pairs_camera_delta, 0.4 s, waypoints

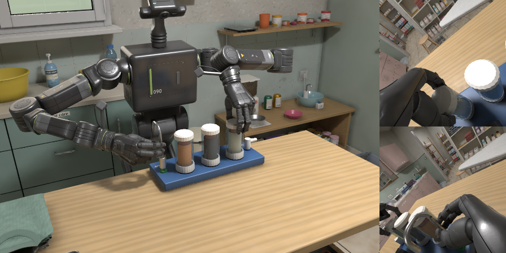R -89 58 1050, 89 6 45, 41 34 -85, 3, tips 14 37 124, 23 55 125, 4 56 125, -10 43 56, -22 42 51. L 148 0 1119, 3 92 39, -41 -34 85, 49, tips 15 -11 124, 24 -76 126, 6 -75 126, -10 -43 56, -22 -42 51. Camera 576, -3 -92 -39

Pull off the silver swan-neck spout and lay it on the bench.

R: position x=+0 y=-7 z=-3 grip=-3 thumb thumb_x=+4 thumb_y=+24 thumb_z=-11 index index_x=-2 index_y=-12 index_z=-5 middle middle_x=+1 middle_y=-13 middle_z=-7 ring ring_x=+0 ring_y=+0 ring_z=+0 little little_x=+0 little_y=+0 little_z=+0 | L: position x=+0 y=-4 z=-1 rotation rx=+0.1 ry=-0.1 rz=+0.1 grip=-15 thumb thumb_x=+2 thumb_y=-30 thumb_z=-6 index index_x=-2 index_y=+17 index_z=-3 middle middle_x=+0 middle_y=+16 middle_z=-5 ring ring_x=+0 ring_y=+0 ring_z=+0 little little_x=+1 little_y=+1 little_z=+1
